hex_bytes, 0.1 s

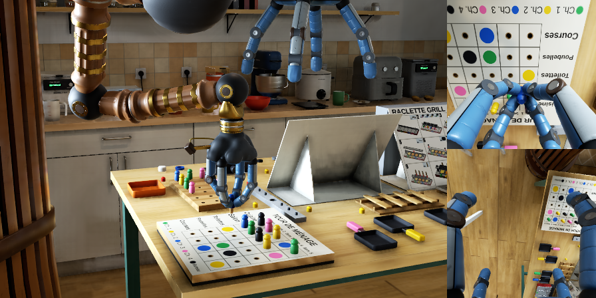R 149 74 966, 0 100 0, 32 0 95, 195, tips 0 -110 179, 109 0 179, 0 109 179, -109 0 179. L 21 438 1310, 0 100 0, -91 0 42, 12, tips 0 16 177, 15 0 177, 0 -16 177, -16 0 177. Camera 551, 0 23 97, 100 0 0

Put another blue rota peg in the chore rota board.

80080080080080080000080080080080080080080080080080080080084B7C681D800800800FFF800800800800800800800800800800800800
